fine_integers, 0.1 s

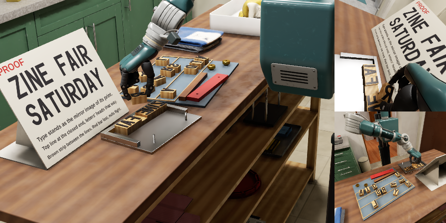R 477 60 82, -1 0 -100, 69 72 -1, 24, tips 15 19 124, 15 71 125, 7 45 63, -10 43 56, -22 42 51. Base. Camera -291 1236 664, 45 -79 -41, -88 -48 -5
47718,5974,8213,-11724,-29114,98,2386,1530,1945,12430,1549,7143,12524,658,4519,6304,-985,4269,5597,-2213,4151,5074,0,0,0

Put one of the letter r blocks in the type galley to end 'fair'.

47632,8310,8151,-14338,-27926,0,876,1592,3120,12203,1604,6044,12283,660,4443,6269,-997,4249,5622,-2184,4152,5064,-3,0,2
